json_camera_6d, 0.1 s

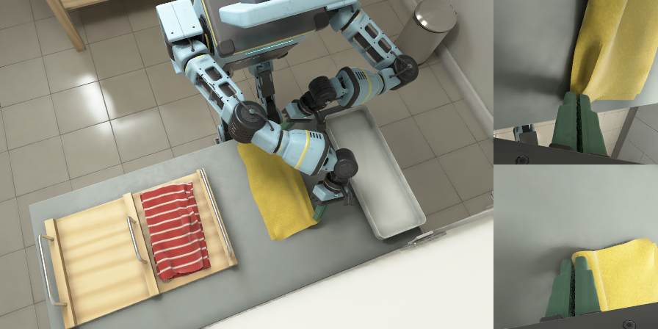R 228 167 1198, -28 82 51, -79 10 -60, 2. L 125 -122 1304, -53 51 67, -76 7 -65, 2. Base. Camera 1205, 4 -35 -94
{"right": {"position": [0.228, 0.167, 1.198], "rotation": [0.540, 0.569, -0.620, -0.795, 0.103, -0.598], "gripper": 0.002}, "left": {"position": [0.125, -0.122, 1.304], "rotation": [0.384, 0.854, -0.350, -0.756, 0.074, -0.651], "gripper": 0.002}, "base": [0.000, 0.000, 0.000]}

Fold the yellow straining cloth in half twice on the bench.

{"right": {"position": [0.236, 0.168, 1.206], "rotation": [0.541, 0.563, -0.625, -0.794, 0.097, -0.600], "gripper": 0.000}, "left": {"position": [0.132, -0.122, 1.313], "rotation": [0.384, 0.855, -0.350, -0.754, 0.071, -0.653], "gripper": 0.003}, "base": [0.000, 0.000, 0.000]}
